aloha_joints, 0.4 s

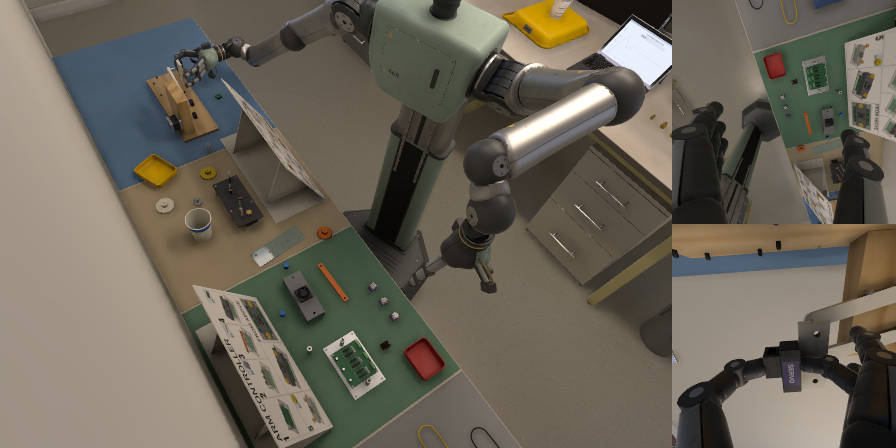R joints -18 47 -4 17 59 55 14, 263 -842 996, 95 -33 -1, 33 95 -1, 30, tips 0 -26 129, 23 78 145, 0 22 130, -23 81 144. L joints 144 35 -144 85 -78 43 -96, 559 363 1327, 0 0 -100, 77 -63 0, 126, tips 0 76 145, 23 -74 147, 0 -74 147, -23 -74 147. Torso joints 899. Base. Camera 1072 377 2160, -47 -27 -84, -60 79 8
[2.514, 0.613, -2.516, 1.481, -1.369, 0.746, -1.674, 1.00, 0.000, 0.076, 0.145, 0.023, -0.074, 0.147, 0.000, -0.074, 0.147, -0.023, -0.074, 0.147, -0.314, 0.826, -0.064, 0.300, 1.021, 0.959, 0.240, 0.24, 0.000, -0.026, 0.129, 0.023, 0.078, 0.145, 0.000, 0.022, 0.130, -0.023, 0.081, 0.144, 0.899, 0.000, 0.000, 0.000]

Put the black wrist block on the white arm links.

[2.514, 0.613, -2.516, 1.481, -1.369, 0.745, -1.674, 1.00, 0.000, 0.076, 0.145, 0.023, -0.074, 0.147, 0.000, -0.074, 0.147, -0.023, -0.074, 0.147, -0.301, 0.833, -0.110, 0.311, 1.031, 0.917, 0.256, 0.12, 0.000, -0.012, 0.122, 0.023, 0.078, 0.145, 0.000, -0.001, 0.117, -0.023, 0.078, 0.145, 0.899, 0.000, 0.000, 0.000]
